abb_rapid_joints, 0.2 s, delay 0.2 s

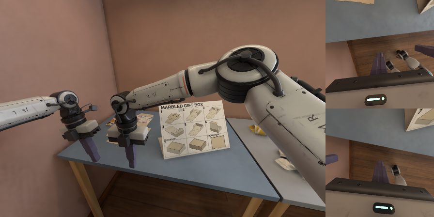R joints 123 3 -127 76 -47 70 -99, 496 -14 121, -1 0 -100, -45 -89 0, 0. L joints 105 21 -107 58 -60 86 7, 572 132 121, -10 -18 -98, -45 -87 21, 0. Torso joints 286. Base. Camera 160 -30 492, 88 -29 -39, -31 -95 0
T_ROB_R: MoveAbsJ [122.9,2.6,-126.7,76.1,-46.7,70.3,-98.5], vmax, fine, tool0;
T_ROB_R: g_MoveTo 0.0;
T_ROB_L: MoveAbsJ [105.0,21.0,-107.2,58.1,-60.1,86.3,6.7], vmax, fine, tool0;
T_ROB_L: g_MoveTo 0.0;
Set_torso [286.3];
Set_base [0.0,0.0,0.0];

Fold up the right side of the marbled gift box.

T_ROB_R: MoveAbsJ [122.6,2.3,-126.7,75.6,-46.7,70.5,-98.6], vmax, fine, tool0;
T_ROB_L: MoveAbsJ [104.8,21.3,-107.3,58.2,-60.2,86.1,6.6], vmax, fine, tool0;
T_ROB_L: g_MoveTo 0.4;
Set_base [30.4,-0.1,-0.6];
